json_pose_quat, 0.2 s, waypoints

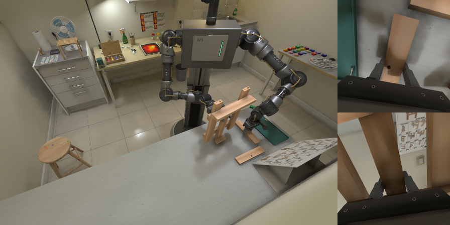R 481 116 251, 83 56 1, -56 83 0, 48. L 409 342 27, 0 0 -100, 45 -89 0, 47. Base. Camera 1135 -186 975, -69 -6 -73, -7 100 -2
{"right": {"position": [0.481, 0.116, 0.251], "rotation": [0.680, -0.206, 0.673, 0.208], "gripper": 0.048}, "left": {"position": [0.409, 0.342, 0.027], "rotation": [0.001, 0.973, 0.229, 0.001], "gripper": 0.047}, "base": [0.000, 0.000, 0.000]}

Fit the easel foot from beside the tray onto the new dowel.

{"right": {"position": [0.480, 0.115, 0.246], "rotation": [0.677, -0.207, 0.675, 0.206], "gripper": 0.038}, "left": {"position": [0.411, 0.345, 0.072], "rotation": [0.001, 0.987, 0.163, 0.001], "gripper": 0.038}}
